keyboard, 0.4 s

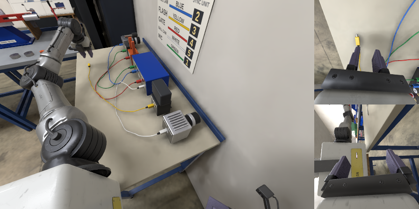R 140 389 -32, -84 19 51, 31 94 16, 94. L -449 379 714, -3 97 23, 99 0 14, 34. Base. Head 69 52. Camera 1270, 0 78 62, 100 0 0

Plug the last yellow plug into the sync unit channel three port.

L> a25 f15 s3 k1 q11
